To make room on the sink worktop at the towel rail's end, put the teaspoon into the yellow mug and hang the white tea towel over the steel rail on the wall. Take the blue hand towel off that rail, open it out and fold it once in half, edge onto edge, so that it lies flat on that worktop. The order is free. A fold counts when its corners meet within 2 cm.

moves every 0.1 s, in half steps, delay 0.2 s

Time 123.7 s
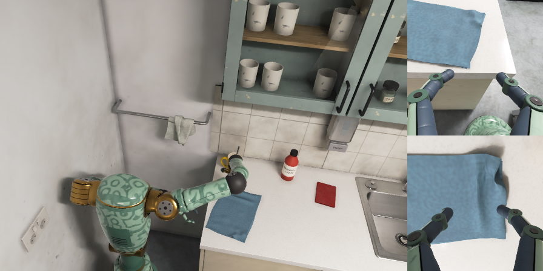C539 R551800518502600504540496592044t500472597i500527597e542732456 L505806478583553483480500402042t500527596i500474597e414793513

R499480468496500502500
R499488484
hold
hold
hold
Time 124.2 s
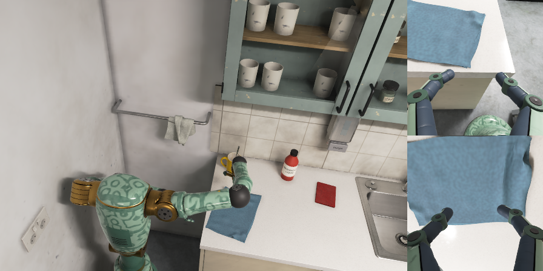C539 R552794508500600500540500592044t500472597i500527597e543734447 L505805478583553483480500402040t500526596i500475597e413793513

R494494499 L497498508
R490492501 L494496520
R483488507 L493494537
R477482512 L489492555
R470478515 L487490573e473456536
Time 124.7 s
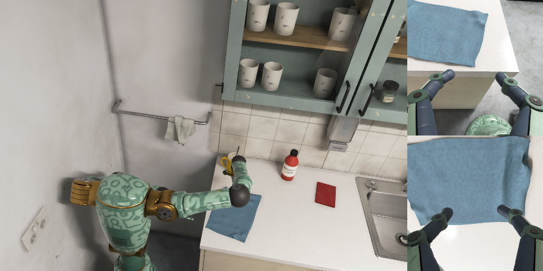C539 R550792509500600500540500592044t500472597i500527597e543733448 L504805483583553483480500402040t500526596i500475597e411791515

R466476517 L487488579
R470478515 L487488575
R475480512 L488488563
R481484508 L492492543
R488492503 L494496526
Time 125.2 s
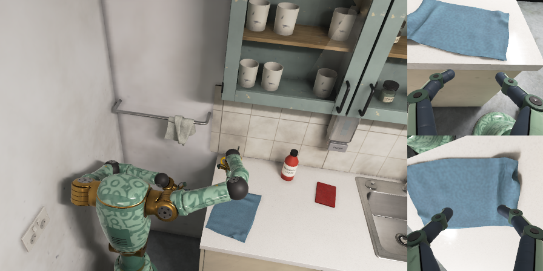C539 R543787514500600500540500592044t500472597i500527597e541728453 L501802504583553483480500402040t500526596i500475597e404780523

R494494499 L495498510
R496496498
L498498498
hold
hold
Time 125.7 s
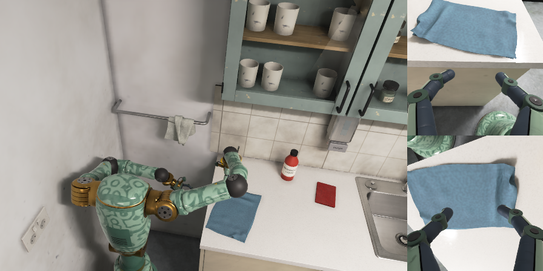C539 R542786515500600500540500592044t500472597i500527597e541727453 L501801507583553483480500402040t500526596i500475597e403778524

hold
hold
hold
L496498498
hold
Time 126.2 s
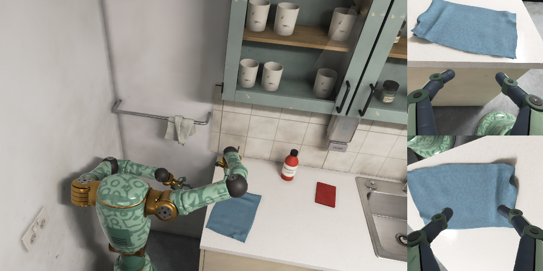C539 R542786515500600500540500592044t500472597i500527597e541727453 L501801507583553483480500402040t500526596i500475597e403778524

done
